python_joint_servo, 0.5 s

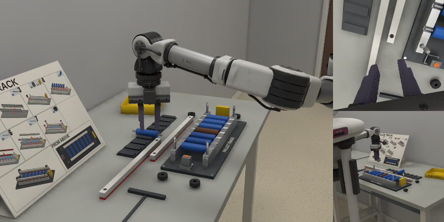R joints -45 103 83 80 78 99 51, 816 41 940, 1 0 -100, -100 -5 -1, 30. Torso joints 530. Base. Camera 812 1077 1354, -4 -94 -34, -100 4 -1
arm.servo_j([-0.792, 1.802, 1.442, 1.397, 1.366, 1.730, 0.885])
arm.gripper.move(0.030)
torso.move(0.530)
base.move(0.000, 0.000, 0.000)

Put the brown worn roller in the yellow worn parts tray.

arm.servo_j([-0.884, 1.864, 1.389, 1.860, 1.239, 1.652, -0.081])
torso.move(0.531)
